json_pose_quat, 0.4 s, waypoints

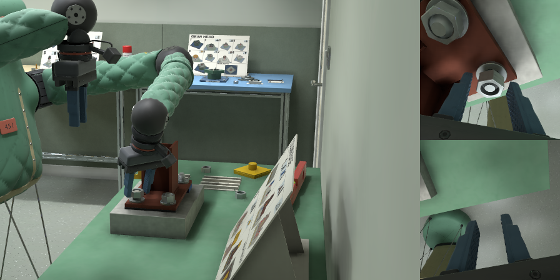R 658 -520 335, 0 0 -100, 14 -99 0, 28. L 671 -260 102, -25 18 -95, -59 -81 0, 44. Camera 1267 -1611 602, -28 93 -24, 96 29 2
{"right": {"position": [0.658, -0.520, 0.335], "rotation": [0.001, -0.997, -0.071, 0.000], "gripper": 0.028}, "left": {"position": [0.671, -0.260, 0.102], "rotation": [0.050, -0.940, 0.305, 0.147], "gripper": 0.044}}

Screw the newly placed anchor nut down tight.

{"left": {"position": [0.671, -0.259, 0.102], "gripper": 0.036}}
